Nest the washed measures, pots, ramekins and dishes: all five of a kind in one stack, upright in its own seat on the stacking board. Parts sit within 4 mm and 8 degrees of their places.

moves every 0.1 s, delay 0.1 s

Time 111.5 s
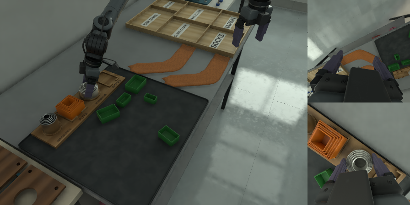C546 R428679440467594491472500596078e474599527 L584625447500600500408500461094e612601528

R500502498500500500510 L500499499
hold
hold
hold
hold
R501494501
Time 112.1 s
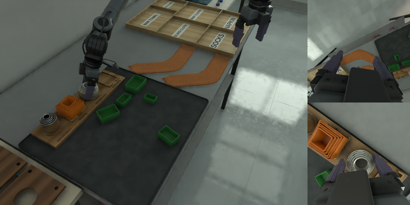C546 R428679440467594491472500596088e474599526 L584625447500600500408500461094e611601528

R502484501
R501483500
R500491500
hold
hold
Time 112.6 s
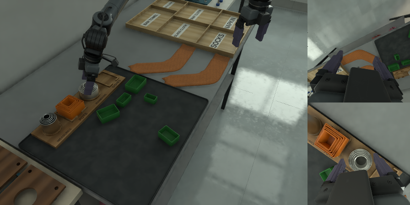C546 R429674440467594491472500596088e475599528 L584625447500600500408500461094e611601528

hold
R500500500500501500460
hold
hold
hold
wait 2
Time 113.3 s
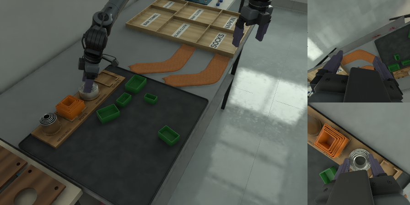C546 R429673440467594491473500596055e475599527 L584625447500600500408500461094e611601528

hold
hold
R500501500499499500495
hold
R499502500500500500500
hold
